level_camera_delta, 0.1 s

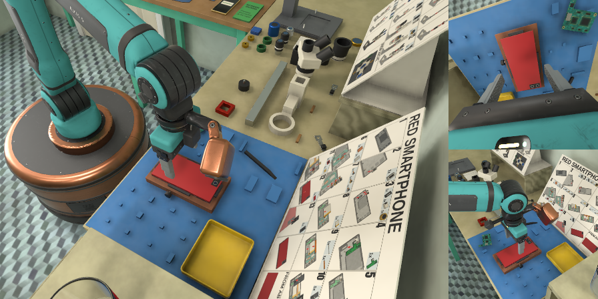R -84 544 390, 0 100 0, 47 0 88, 84. Camera 639, 2 80 61, 100 -2 0

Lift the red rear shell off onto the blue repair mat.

R496534502500499500500
